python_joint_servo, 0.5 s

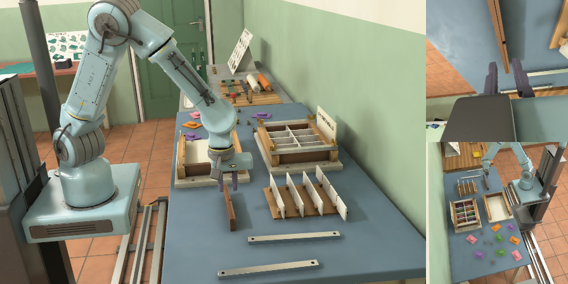R joints 41 29 27 121 -33 40 -99, 455 -143 92, 0 0 -100, 100 0 0, 24. Torso joints 531. Base. Camera 409 -1046 603, 3 92 -39, 100 -6 -7
arm.servo_j([0.712, 0.503, 0.464, 2.119, -0.570, 0.700, -1.721])
arm.gripper.move(0.024)
torso.move(0.531)
base.move(0.000, 0.000, 0.000)

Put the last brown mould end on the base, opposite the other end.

arm.servo_j([0.692, 0.564, 0.428, 2.124, -0.606, 0.628, -1.698])
